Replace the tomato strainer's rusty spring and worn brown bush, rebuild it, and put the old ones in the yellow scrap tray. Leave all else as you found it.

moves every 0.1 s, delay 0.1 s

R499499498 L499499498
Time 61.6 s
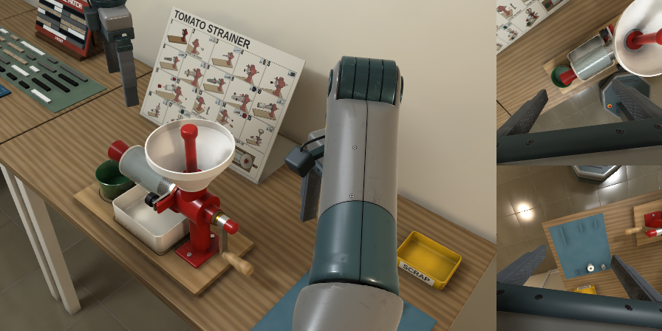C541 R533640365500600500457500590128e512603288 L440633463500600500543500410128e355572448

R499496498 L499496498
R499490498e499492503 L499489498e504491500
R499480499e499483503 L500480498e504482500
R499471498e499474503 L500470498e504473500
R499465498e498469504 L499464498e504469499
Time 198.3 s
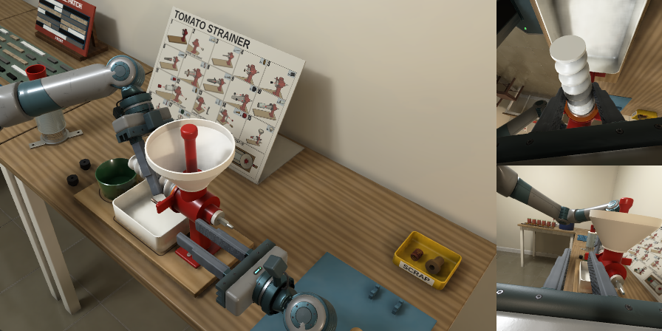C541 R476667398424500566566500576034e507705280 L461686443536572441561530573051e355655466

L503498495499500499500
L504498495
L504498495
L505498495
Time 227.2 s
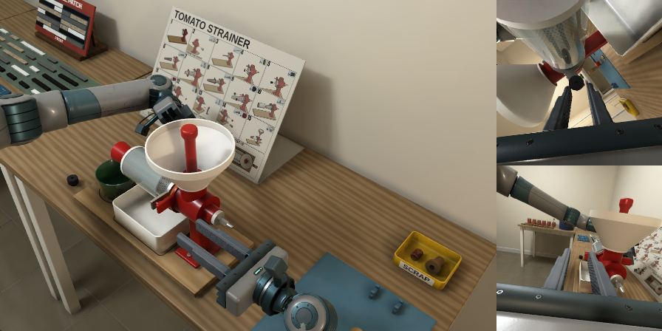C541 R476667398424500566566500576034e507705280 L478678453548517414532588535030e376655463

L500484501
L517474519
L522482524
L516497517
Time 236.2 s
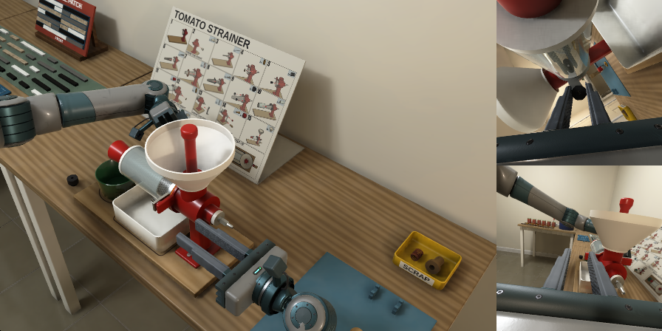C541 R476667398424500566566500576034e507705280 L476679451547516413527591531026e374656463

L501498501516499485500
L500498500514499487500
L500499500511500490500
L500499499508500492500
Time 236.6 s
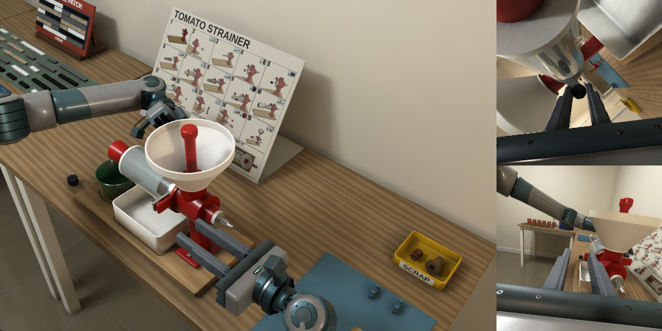C541 R476667398424500566566500576034e507705280 L477679451550522416538581544027e370655464

L499499499507500494500
L499499499506500495500
L499500499506500494500
L499500499509500492500e494497502
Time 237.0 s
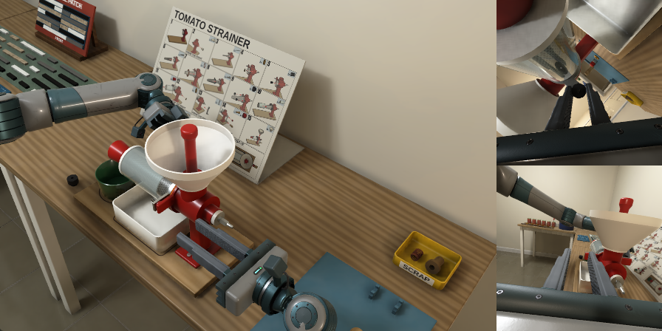C541 R476667398424500566566500576034e507705280 L477679451552525418544574550026e368655465

L499500499512500489500
L499500499515500487500
L500499499516500486500
L500499499516500486500
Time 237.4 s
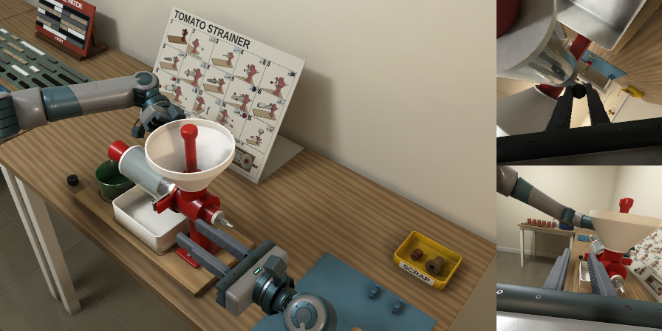C541 R476667398424500566566500576034e507705280 L477679451555529421551563558025e364654465

L500499500517500486500
L499499499513500489500
L499499499498500502500
hold
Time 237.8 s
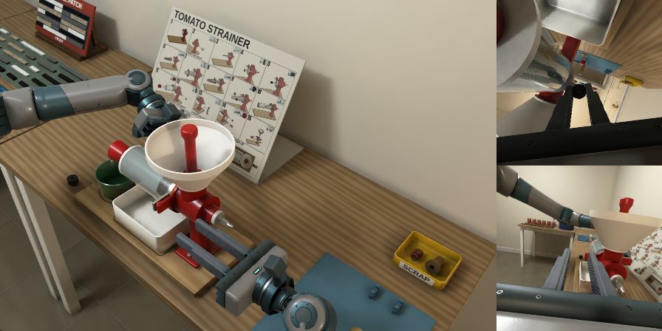C541 R476667398424500566566500576034e507705280 L477679451559533426558546567025e360655465

hold
hold
hold
L499499499502500498500
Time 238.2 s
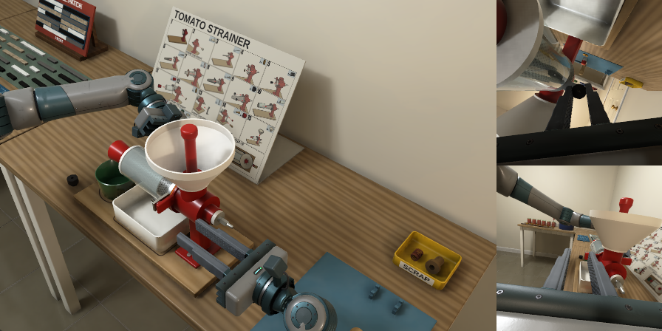C541 R476667398425500566566500575034e507705280 L477679451558532425556551565025e361655465

L499499499506500495500
L499499499507500494500
L499499499506500495514
L499499499504500497511
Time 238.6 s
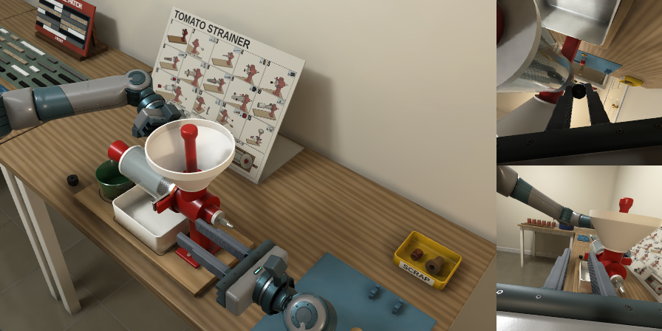C541 R476667398424500566566500576034e507705280 L477679451559533426558547567025e360655465

hold
hold
L500499499500500500500
L500499499494500505500
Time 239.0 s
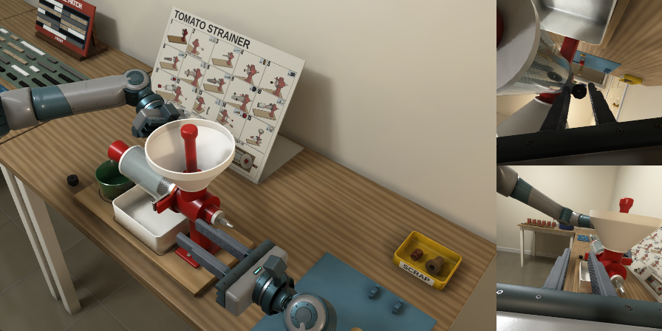C541 R476667398424500566566500576034e507705280 L477679451559534427559544568036e359655465

L500498499488500510500
L500498499483500514500
L499498499481500516500
L499499498481501517500
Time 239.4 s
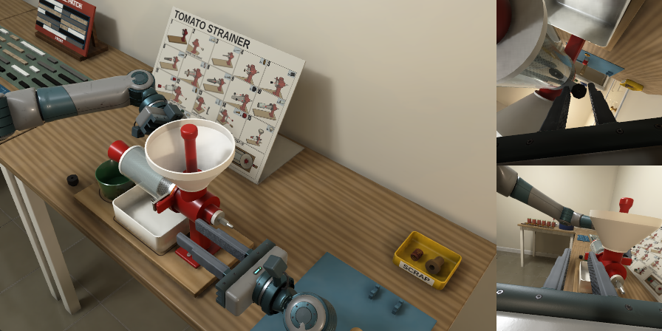C541 R476667398425500566566500575034e507705280 L477679452556530423553558561036e362655465

L499499498481501517500
L499499498481500517500
L499498498481500517500
L499498499480500517500e521500496
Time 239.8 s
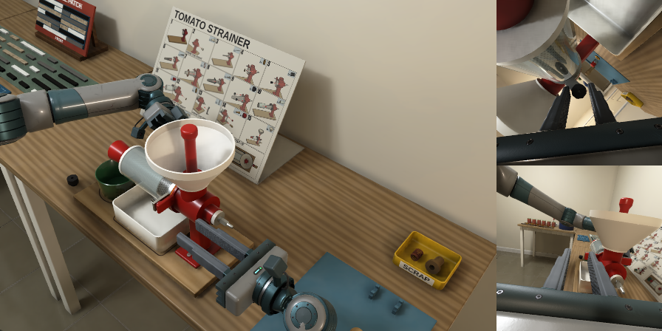C541 R476667398425500566566500575034e507705280 L477679451551523417541579547036e368655464

L499498498481500516500
L499499499486500512500
hold
hold
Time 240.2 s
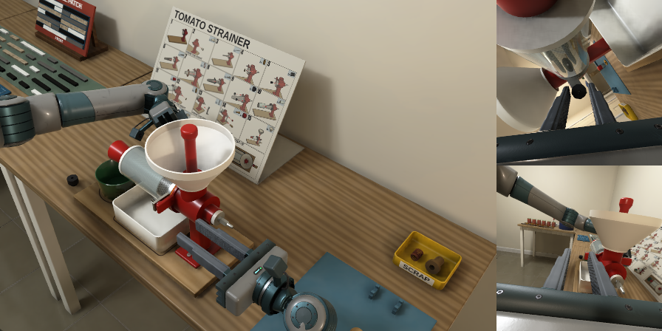C541 R476667398425500566566500575034e507705280 L476679451548515413527591530036e373656463

L499498499499500501464
hold
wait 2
L500499499502500499500
L500499499506500495500
